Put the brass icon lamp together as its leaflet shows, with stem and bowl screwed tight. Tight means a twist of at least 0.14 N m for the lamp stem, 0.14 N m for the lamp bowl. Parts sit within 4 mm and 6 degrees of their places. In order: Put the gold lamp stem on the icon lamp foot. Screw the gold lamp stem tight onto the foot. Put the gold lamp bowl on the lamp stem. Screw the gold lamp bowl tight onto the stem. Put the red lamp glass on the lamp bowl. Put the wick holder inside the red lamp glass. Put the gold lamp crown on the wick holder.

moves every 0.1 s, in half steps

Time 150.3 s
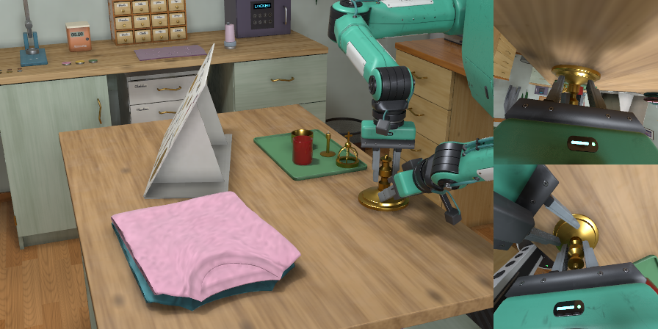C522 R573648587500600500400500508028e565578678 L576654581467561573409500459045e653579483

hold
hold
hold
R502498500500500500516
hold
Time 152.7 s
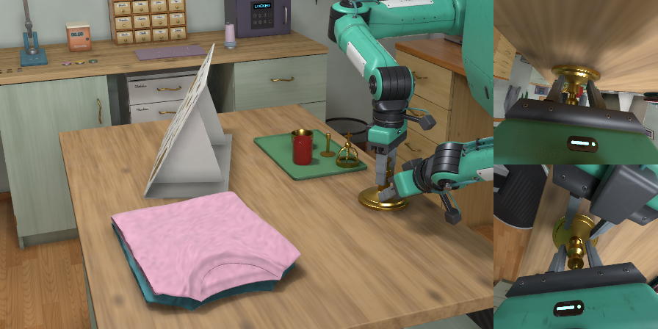C522 R573648587499600500445499417038e565578678 L576654581467560573409500459045e653579483

R502500502500500500494
hold
R502498502500500500494
R500498500
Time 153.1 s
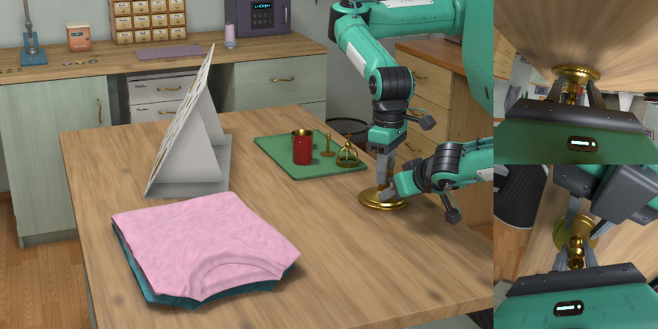C522 R573648587500600500445500417029e565578678 L576654581467560573409500459045e653579483

R500498502500500500494
hold
hold
hold
hold
R502498500
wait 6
R502498500500506500500
R502498500500514500500
R502498502500520500500
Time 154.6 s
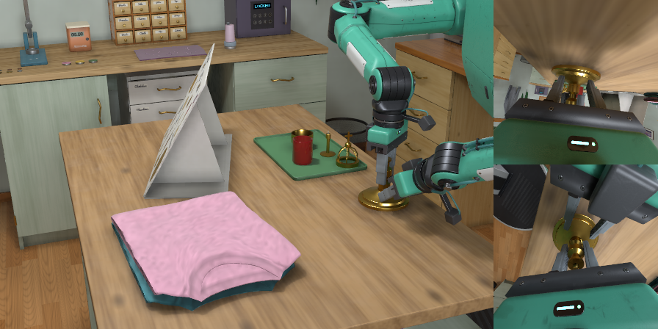C522 R573648587499600500443500418029e565578678 L576654581467561573409500459045e653579483

R502498502500520500500
R500498502500516500500
R500498502500510500500
R500498502498508500500
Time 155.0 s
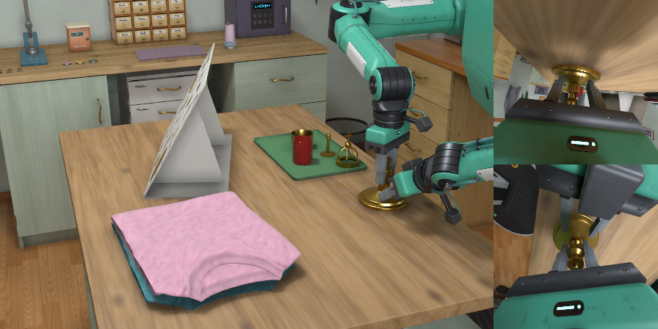C522 R573648587500600500433500425029e565578678 L576654581467560573409500459045e653579483

R500498502498510500500
R500498502500510500500
R502498500500508500500
R502498500500508500500
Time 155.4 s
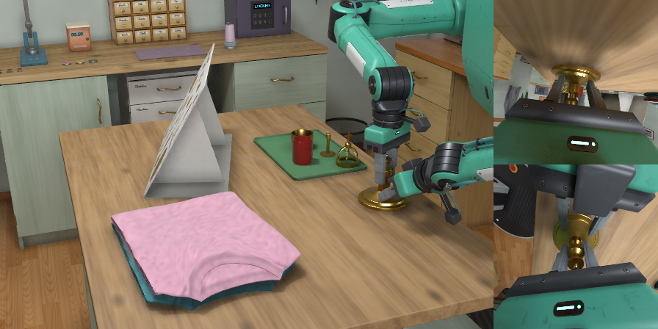C522 R573648587500600500429500429029e565579678 L576654581467560573409500459045e653579483

R502498500500508500500
R500498502500496500500
R500498502500494500500
hold
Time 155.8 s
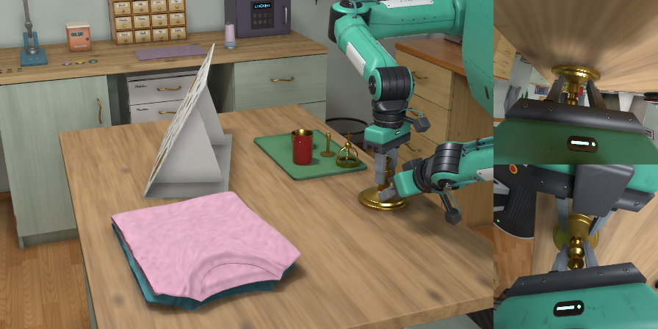C522 R573648587500600500429500430029e565579678 L576654581467560573409500459045e653579483

hold
hold
R502498502500500500516
hold
hold
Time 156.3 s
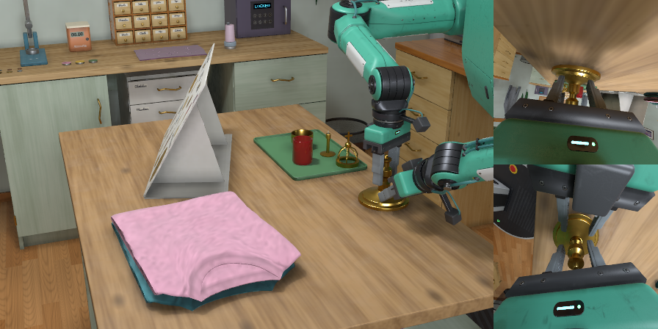C522 R573648587500600500429500430045e565578678 L576654581467560573409500459045e653579483

R502500500
hold
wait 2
R500498500500476500500
R500498502500432500500
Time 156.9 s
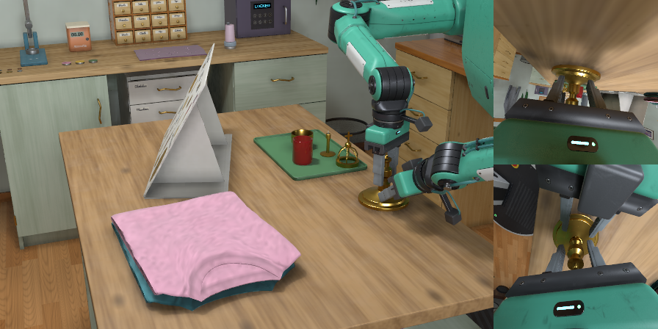C522 R573648586500600500439500421045e565579678 L576654581467561573409500459045e653579483

R502498502500402500500
R502500502500390500500
R502500500500390502500
R500498500500390502500
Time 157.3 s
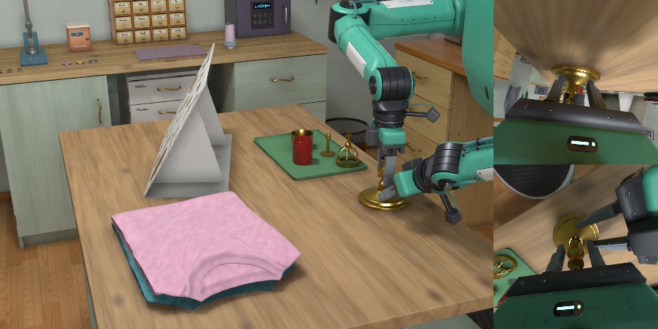C522 R573648586499600500514500401045e565579678 L576654581467561573409500459045e653579483

R500498500500414500500
R502498502500458500500
R502500502500488500500
hold
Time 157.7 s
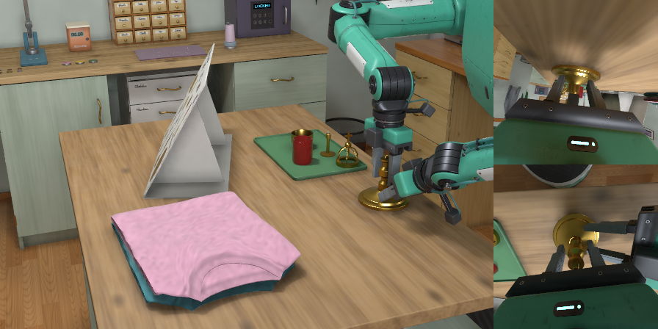C522 R573648587500600500542500409045e565579678 L576654581467561573409500459045e653579483

hold
R502498500
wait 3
R500498502500500500460
R502498502500500500460
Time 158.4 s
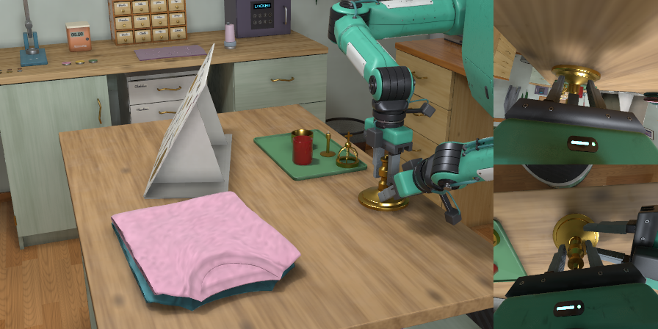C522 R573648586500600500542500409029e565579678 L576654581467560573409500459045e653579483

R502500500500500500461
R502500500
hold
hold
hold
hold
R502498502
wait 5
R502498502500504500500
R500498500500514500500
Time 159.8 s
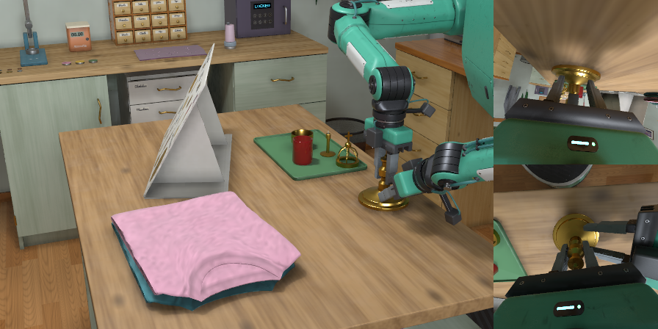C522 R573648586500600500541500409028e565579678 L576654581467560573409500459045e653579483

R500498500500522500500
R500498500500520500500
R500498502500514500500
R502498500500494500500
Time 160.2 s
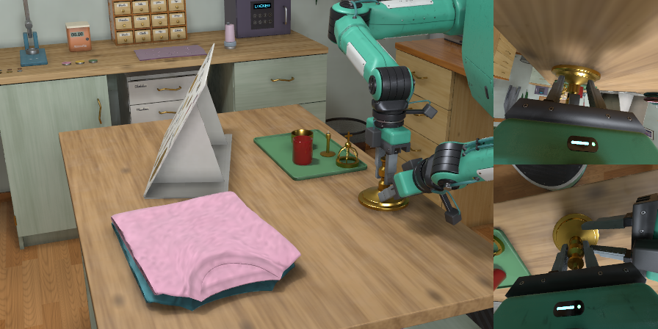C522 R573648586500600500530500405029e565579678 L576654581467561573409500459045e653579483

hold
hold
hold
hold
R502498500500498500516
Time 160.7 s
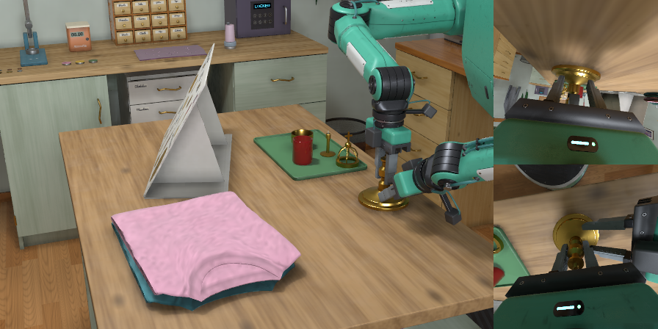C522 R573648586500600500533500406028e565579678 L576654581467561573409500459045e653579483

hold
hold
R500500502
hold
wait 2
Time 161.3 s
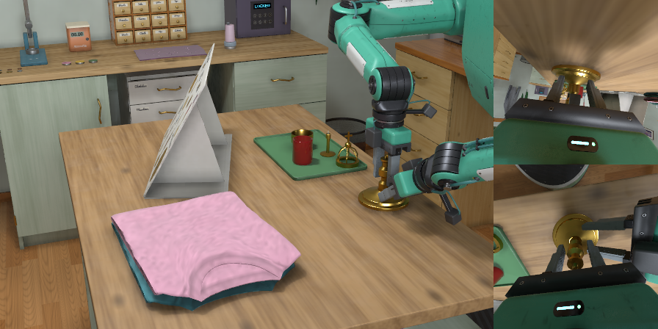C522 R573648586500600500534500406044e565579678 L576654581467560573409500459045e653579483

R502484502500500500494
R502466502
R500448502
R500436502
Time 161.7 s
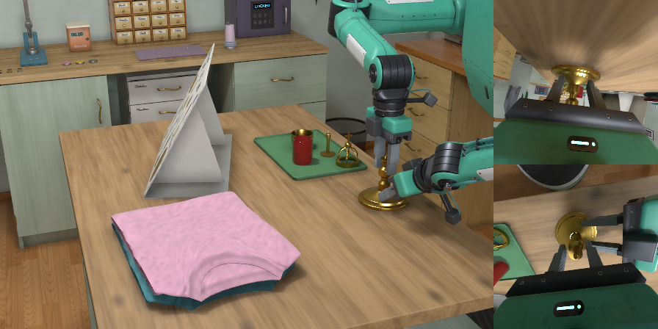C522 R573640587500600500534500406038e565576679 L576654581467560573409500459045e653579483

R500418502
R499412504
R493428521500502500500
R483452541500502500507
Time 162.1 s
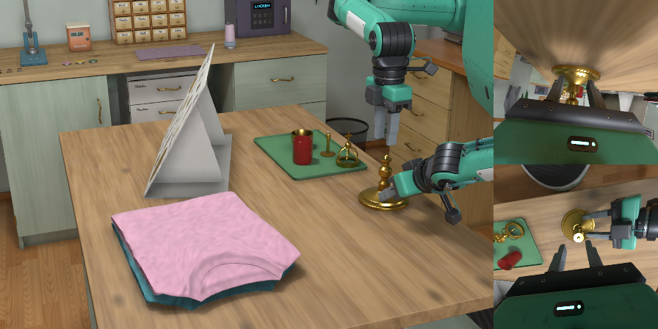C522 R571624589500600500533500406039e565567681 L576654581467560573409500459045e652579483

R469478569500502500500
R460500590500504500505
R458510597
R461510594500504500505
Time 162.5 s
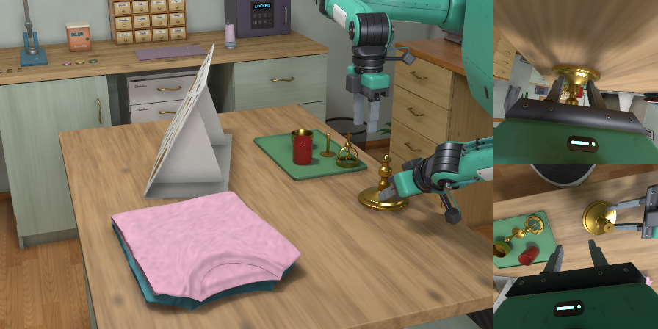C522 R563624607500600499531500405056e562566698 L576654581467561573409500459045e653579483

R461512594500506500500
R461514594500504500504
R461512594502504498500
R462508590502504498505
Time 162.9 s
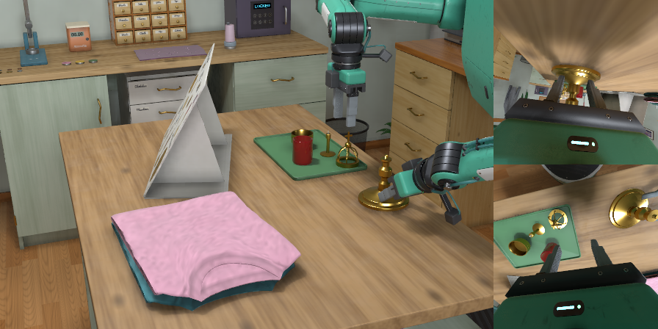C522 R554627627500600500528500404065e562568718 L576654581467561573409500459045e653579483

R464506590500504500500 L502510500
R464506592500504500505
R462510592500504500500 L502512500
R463512588502504500505
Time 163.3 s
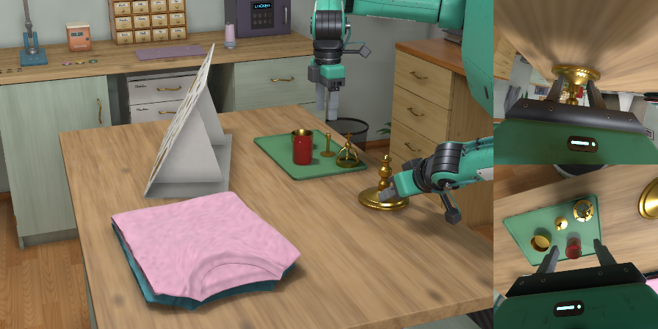C522 R546629646500600499525499403075e565570736 L576654581467561572409500459045e653579483

R460510590502506500500
R458506589500506500505e526498567
R460510590500504500500e527502563
R466516583
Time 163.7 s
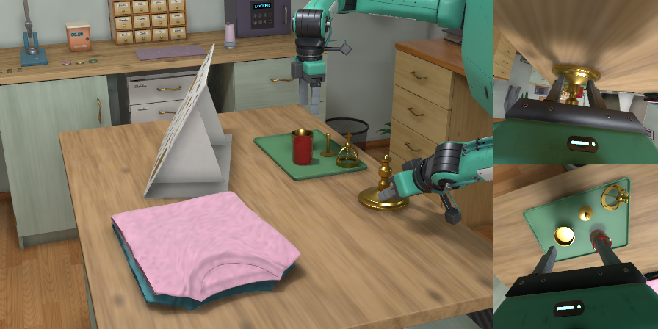C522 R537631665500600500522500402080e571571750 L576654581467561573409500459045e653579483

R476538556500502500500
R488556526
R499560506
R502554500
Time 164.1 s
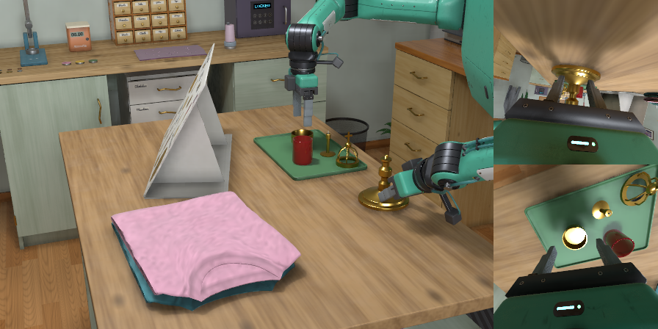C522 R535642670500600500522500402080e573576755 L576654581467561572409500459045e653579483

R504544499
R502530500
R502516500
hold
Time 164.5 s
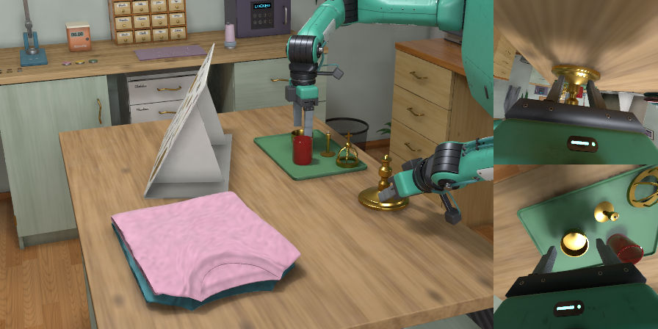C522 R535648670500600500522500402080e573580755 L576654581467561572409500459045e653579483

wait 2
R500502502
R499506504500502500497
R499512504
R499516504500500500497
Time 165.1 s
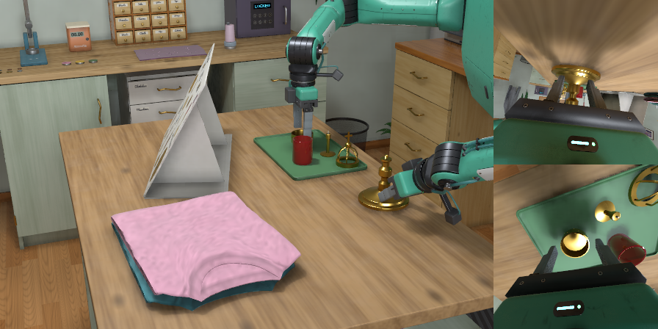C522 R535650670500600500521500402077e573581755 L576654581467561572409500459045e653579483

R499518504
R501520504
R501518504
R502514502502502500496
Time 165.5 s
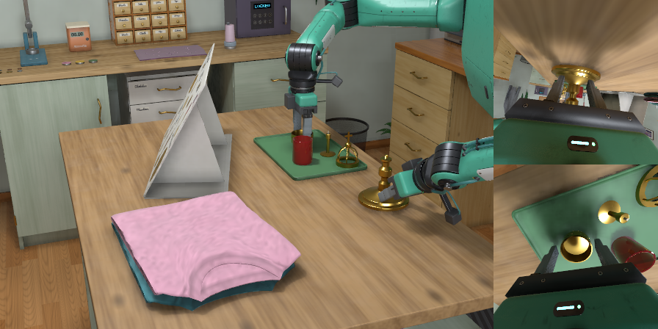C522 R535654671500600500521500402074e573583755 L576654581467561572409500459045e653579483

R500510502
R500506500
R502504500
hold
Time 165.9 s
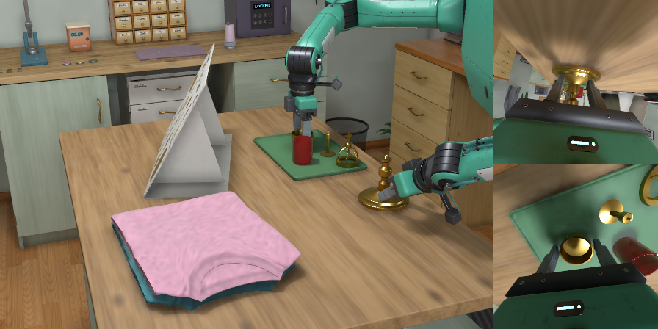C522 R535655671500600501520501402070e572584754 L576654581467561573409500459045e653579483

R502500502
hold
hold
hold
R500498500500500500494
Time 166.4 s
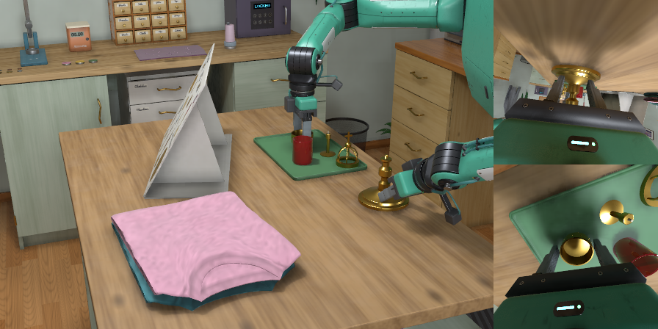C522 R535656671500600501520501402068e573584754 L576654581467561572409500459045e653579483

R500500498
hold
hold
R502500500500500500460
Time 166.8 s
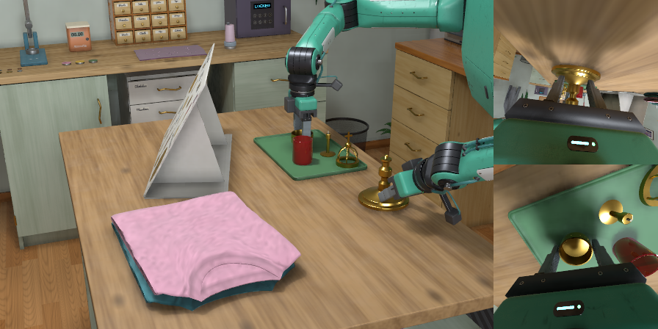C522 R535656671500600501520501402058e572584754 L576654581467561573409500459045e653579483

R502498500500500500460
R502500502498500500490
R502500502498500500490
R502500502500500500490
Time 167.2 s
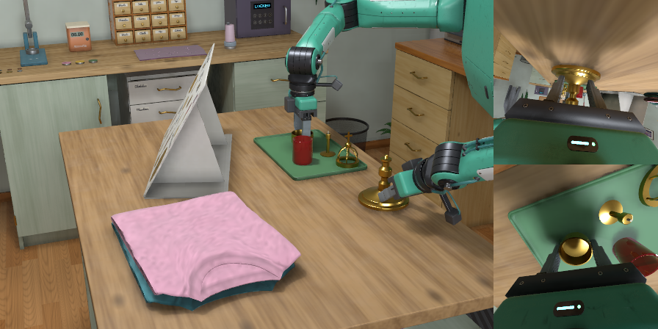C522 R535656671500600500520500402058e573584754 L576654581467561573409500459045e653579483

hold
hold
hold
R502488502
R502472502
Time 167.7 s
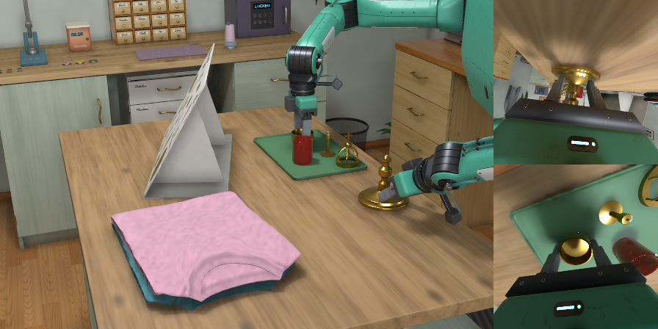C522 R535654671500600500520500402058e573584754 L576654581467561573409500459045e653579483

R502452502
R504438501
R502424500e502458502
R502422500e502458502
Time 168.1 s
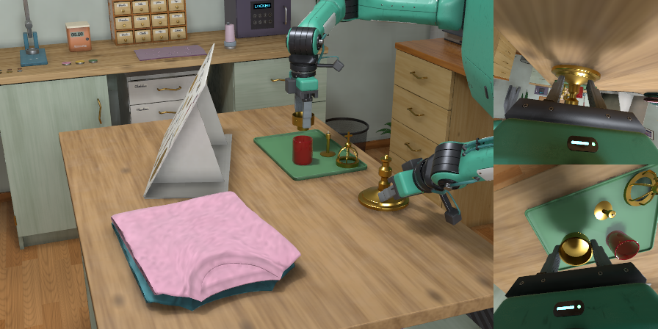C522 R535641671500600500520500402058e573577756 L576654581467561572409500459045e653579483

R502446498e502472502
hold
hold
hold
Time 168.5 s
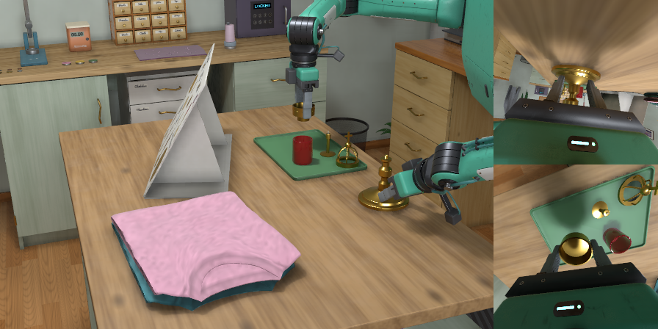C522 R536636671500600500520500402058e573574756 L576654581467561572409500459045e652578483

R504468493
R508442481
R517444461
R525468442
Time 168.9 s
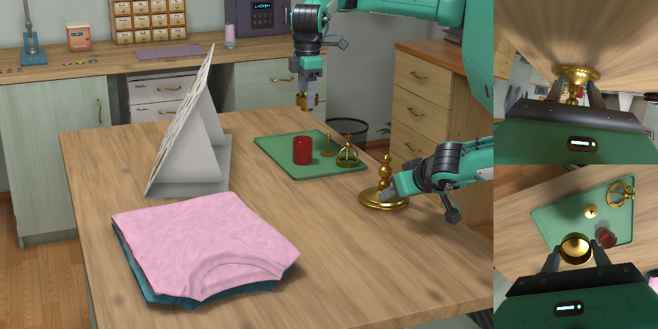C522 R538628665500600500520500402058e572570753 L576654581467561572409500459045e652578483

R528482428
R531488425
R535492424e478492440
R539494424498498502500e481490439
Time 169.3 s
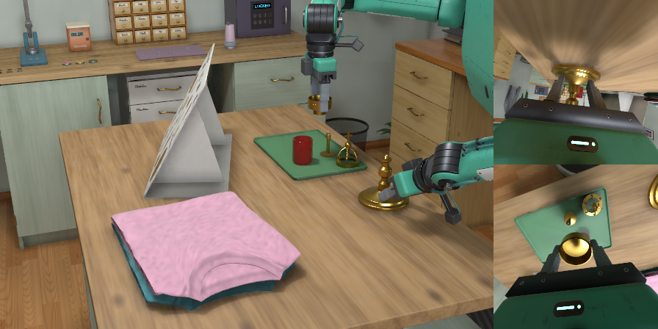C522 R545626649500600501520501402058e567568740 L576654581467561573409500459045e652579483

R541496425
R539494423 L502510502
R536494420
R533492421
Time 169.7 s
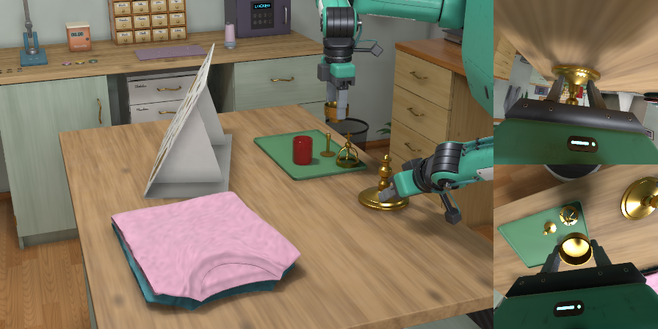C522 R553625632500600500521500402058e563567726 L576654581467561572409500459045e653579483

R533490423500500500500 L502512500
R533488423
R535488422
R537490422
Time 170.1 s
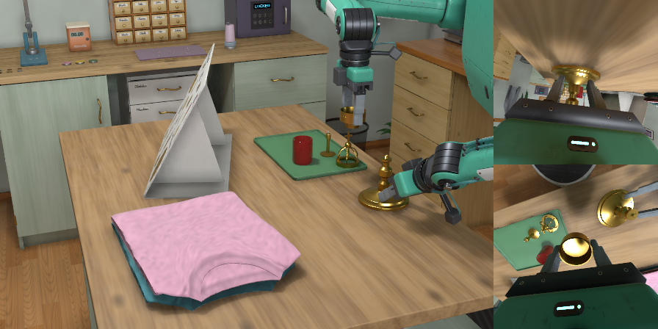C522 R559623617500600500521501402058e562565710 L576654581467561573409500459045e653579483

R539490424
R539490424
R537488422
R535490424
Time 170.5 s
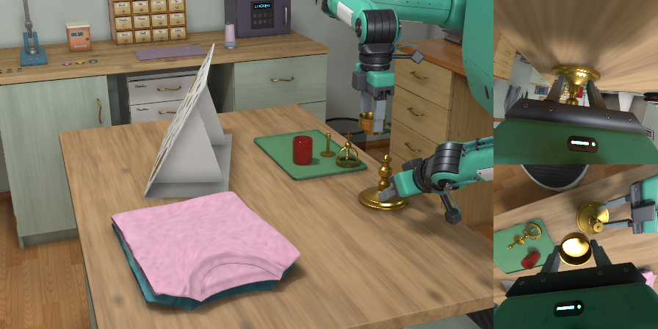C522 R568621598500600500521500402058e563564693 L576654581467560573409500459045e653579483

R531496431
R527504442
R517516461
R511524478
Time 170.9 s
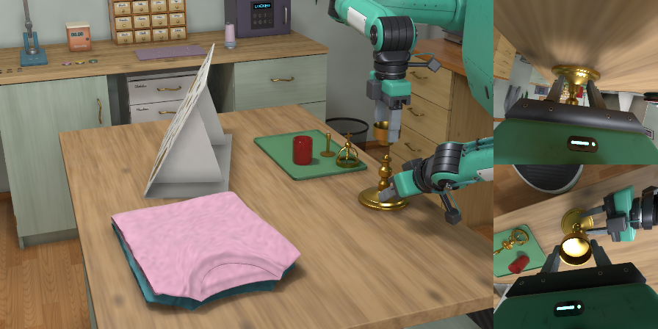C522 R572623587500600500521500402058e565565680 L576654581467560573409500459045e652579483

R506526493
R504522499
R502512500
hold
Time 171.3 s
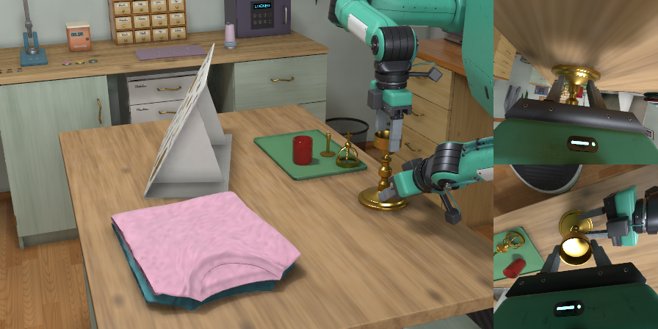C522 R573627586500600500521500402058e565568679 L576654581467561573409500459045e653579483

hold
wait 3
R501498504
R501500504
hold
